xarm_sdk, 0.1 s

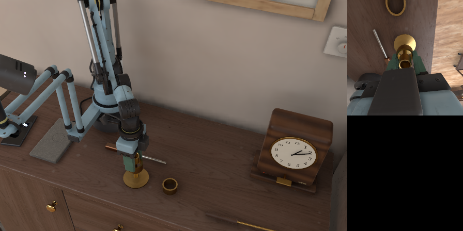R 186 -219 82, 0 0 -100, 0 -100 0, 40. Camera 515 -838 946, -23 68 -70, 94 34 2
arm.set_servo_cartesian([186.3, -219.2, 82.5, 179.9, 0.0, 0.0])
arm.set_gripper_position(360)

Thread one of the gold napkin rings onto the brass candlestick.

arm.set_servo_cartesian([186.3, -219.2, 51.5, 179.9, 0.0, 0.0])
arm.set_gripper_position(271)
